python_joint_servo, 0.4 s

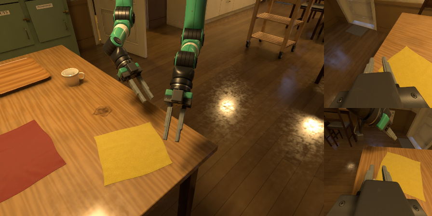R joints -37 25 62 49 -51 -64, 344 241 117, 12 83 -54, 99 -15 0, 24. L joints 29 7 95 3 -50 -3, 439 433 117, 70 35 -62, 45 -89 0, 24. Torso joints 295. Base. Camera 788 701 570, -59 -52 -62, -66 75 0
right.servo_j([-0.648, 0.443, 1.086, 0.856, -0.896, -1.112])
right.gripper.move(0.024)
left.servo_j([0.506, 0.120, 1.652, 0.045, -0.873, -0.054])
left.gripper.move(0.024)
torso.move(0.295)
base.move(0.000, 0.000, 0.000)

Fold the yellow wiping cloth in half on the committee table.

right.servo_j([-0.648, 0.445, 1.071, 0.864, -0.888, -1.124])
left.servo_j([0.506, 0.120, 1.643, 0.044, -0.863, -0.055])
torso.move(0.251)
